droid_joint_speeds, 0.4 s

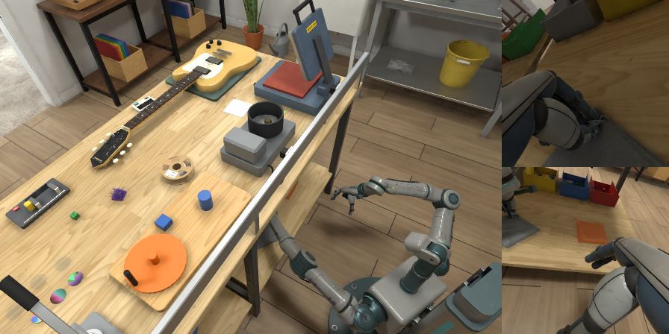R joints 127 55 83 112 76 84 -140, 498 -76 452, -10 34 -94, 100 6 -8, 93, tips 15 -10 122, 24 103 119, 6 105 123, -8 32 79, -18 32 70. L joints 110 18 36 47 78 73 -109, 746 315 240, 9 -4 -99, -47 -88 -1, 0, tips 15 -38 123, 25 -52 120, 6 -52 124, -8 -31 78, -18 -32 70. Torso joints 80. Camera -66 728 1782, 58 -32 -75, -53 -85 -4

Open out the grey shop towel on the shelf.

[0.00, 0.00, 0.00, 0.00, 0.00, 0.00, 0.00, 0.00, 0.000, 0.000, 0.000, 0.000, 0.000, 0.000, 0.000, 0.000, 0.000, 0.000, 0.000, 0.000, 0.000, 0.000, 0.000, 0.02, 0.00, 0.00, 0.00, 0.00, 0.02, -0.02, 1.00, 0.016, -0.097, -0.063, -0.012, 0.040, -0.020, -0.008, 0.053, -0.033, 0.000, 0.002, -0.009, 0.004, 0.004, -0.011, 0.000]
